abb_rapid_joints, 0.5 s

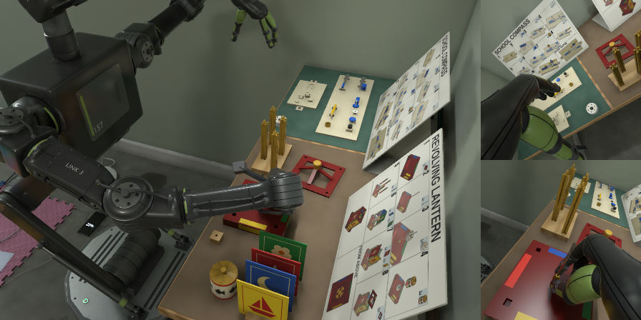R joints 79 10 -73 43 117 -87 -53, 527 -3 834, -37 7 -93, 0 100 8, 0, tips 15 36 124, 16 58 125, 6 44 68, -10 41 61, -22 41 55. L joints 5 93 38 120 95 -94 32, 351 384 1057, 0 0 -100, -100 0 0, 96, tips 15 12 123, 21 -106 124, 4 -106 125, -13 -107 122, -28 -104 102. Torso joints 293. Base. Camera 747 -643 1540, -30 70 -65, 92 38 -2
T_ROB_R: MoveAbsJ [78.8,10.4,-72.5,43.5,117.1,-86.6,-53.0], vmax, fine, tool0;
T_ROB_R: g_MoveTo 0.0;
T_ROB_R: Set_thumb [15.4,35.9,123.9];
T_ROB_R: Set_index [15.8,58.1,125.0];
T_ROB_R: Set_middle [6.5,43.8,68.1];
T_ROB_R: Set_ring [-9.6,41.4,60.8];
T_ROB_R: Set_little [-21.5,40.5,54.9];
T_ROB_L: MoveAbsJ [5.1,92.6,38.3,120.4,95.2,-94.3,32.1], vmax, fine, tool0;
T_ROB_L: g_MoveTo 96.0;
T_ROB_L: Set_thumb [15.0,12.0,123.1];
T_ROB_L: Set_index [21.1,-105.6,124.2];
T_ROB_L: Set_middle [4.0,-106.2,125.3];
T_ROB_L: Set_ring [-12.6,-106.9,121.5];
T_ROB_L: Set_little [-28.1,-104.4,102.2];
Set_torso [293.3];
Set_base [0.0,0.0,0.0];

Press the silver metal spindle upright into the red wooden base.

T_ROB_R: MoveAbsJ [78.3,10.3,-72.5,43.2,116.8,-86.3,-53.5], vmax, fine, tool0;
T_ROB_R: Set_thumb [15.4,40.2,123.2];
T_ROB_R: Set_index [16.9,53.6,123.5];
T_ROB_R: Set_middle [6.4,43.7,67.8];
T_ROB_R: Set_ring [-9.8,40.7,60.9];
T_ROB_R: Set_little [-21.2,40.6,54.9];
Set_base [0.1,0.1,0.0];
